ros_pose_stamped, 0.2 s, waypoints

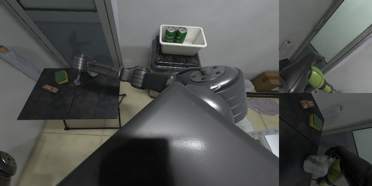R 661 -125 540, 27 -50 -82, 90 43 3, 81, tips 15 -1 124, 21 94 126, 4 95 126, -13 95 122, -27 94 107. L 490 42 991, 9 -98 -16, -100 -9 0, 96, tips 15 12 123, 21 -106 124, 4 -106 125, -13 -107 122, -28 -104 102. Camera 69 -43 1084, 35 -32 -88, -67 -74 0
right_pose: {position: {x: 0.6613, y: -0.1251, z: 0.5403}, orientation: {x: 0.514, y: 0.804, z: -0.146, w: 0.259}}
right_gripper: {position: 0.0806}
right_thumb: {thumb_x: 0.0148, thumb_y: -0.0012, thumb_z: 0.1241}
right_index: {index_x: 0.0206, index_y: 0.0939, index_z: 0.1259}
right_middle: {middle_x: 0.0040, middle_y: 0.0949, middle_z: 0.1258}
right_ring: {ring_x: -0.0128, ring_y: 0.0950, ring_z: 0.1220}
right_little: {little_x: -0.0274, little_y: 0.0941, little_z: 0.1073}
left_pose: {position: {x: 0.4897, y: 0.0416, z: 0.9906}, orientation: {x: 0.562, y: -0.514, z: 0.481, w: 0.435}}
left_gripper: {position: 0.0960}
left_thumb: {thumb_x: 0.0150, thumb_y: 0.0119, thumb_z: 0.1231}
left_index: {index_x: 0.0211, index_y: -0.1056, index_z: 0.1242}
left_middle: {middle_x: 0.0040, middle_y: -0.1062, middle_z: 0.1253}
left_ring: {ring_x: -0.0126, ring_y: -0.1069, ring_z: 0.1215}
left_little: {little_x: -0.0282, little_y: -0.1044, little_z: 0.1022}

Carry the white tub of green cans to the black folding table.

right_pose: {position: {x: 0.6601, y: -0.1238, z: 0.5461}, orientation: {x: 0.515, y: 0.804, z: -0.146, w: 0.259}}
right_gripper: {position: 0.0803}
right_thumb: {thumb_x: 0.0149, thumb_y: -0.0014, thumb_z: 0.1242}
right_index: {index_x: 0.0205, index_y: 0.0937, index_z: 0.1259}
right_middle: {middle_x: 0.0040, middle_y: 0.0947, middle_z: 0.1258}
right_little: {little_x: -0.0277, little_y: 0.0954, little_z: 0.1067}
left_pose: {position: {x: 0.4885, y: 0.0392, z: 0.9890}, orientation: {x: 0.557, y: -0.522, z: 0.482, w: 0.431}}
left_thumb: {thumb_x: 0.0150, thumb_y: 0.0065, thumb_z: 0.1236}
left_index: {index_x: 0.0211, index_y: -0.1001, index_z: 0.1248}
left_middle: {middle_x: 0.0040, middle_y: -0.1002, middle_z: 0.1253}
left_ring: {ring_x: -0.0126, ring_y: -0.1009, ring_z: 0.1215}
left_little: {little_x: -0.0281, little_y: -0.0999, little_z: 0.1042}
